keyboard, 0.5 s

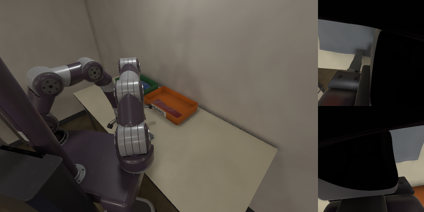R -150 743 727, 0 100 0, -62 0 79, 48. L -238 746 664, 0 100 0, 62 0 -79, 48. Base. Camera 760, -2 62 78, 100 3 0

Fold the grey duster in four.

R> a1 f3 s1 x7 L> a1 f2 x7
